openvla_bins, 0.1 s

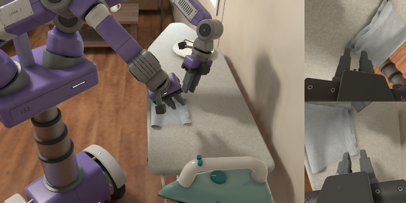R 81 3 930, 46 43 78, 87 -41 -28, 21. L 132 -48 1044, -26 85 47, -82 7 -57, 21. Camera 1533, 0 -80 -60

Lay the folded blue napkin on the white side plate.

124 125 124 128 128 128 57 125 125 128 130 119 117 57
